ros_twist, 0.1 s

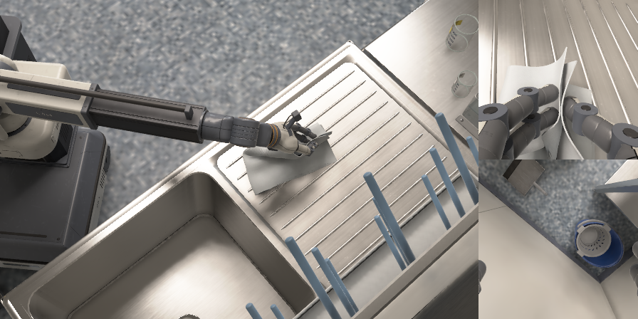R 629 23 1023, 0 0 -100, 0 100 0, 126, tips 0 -75 146, 12 74 147, -12 74 147. L 77 1009 955, -29 70 -66, 83 52 20, 0, tips 0 11 147, 12 -7 147, -12 -6 148. Camera 808 888 2418, -41 -4 -91, -9 100 0

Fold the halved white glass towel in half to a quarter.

right_twist: {linear: {x: 0.000, y: 0.000, z: 0.000}, angular: {x: 0.00, y: 0.00, z: 0.00}}
right_gripper: {position: 0.126}
right_thumb: {thumb_x: 0.000, thumb_y: 0.000, thumb_z: 0.000}
right_index: {index_x: 0.000, index_y: 0.000, index_z: 0.000}
right_middle: {middle_x: 0.000, middle_y: 0.000, middle_z: 0.000}
left_twist: {linear: {x: 0.055, y: 0.039, z: -0.062}, angular: {x: 0.17, y: -0.05, z: -0.08}}
left_gripper: {position: 0.000}
left_thumb: {thumb_x: 0.000, thumb_y: 0.000, thumb_z: 0.000}
left_index: {index_x: 0.000, index_y: 0.000, index_z: 0.000}
left_middle: {middle_x: 0.000, middle_y: 0.000, middle_z: 0.000}
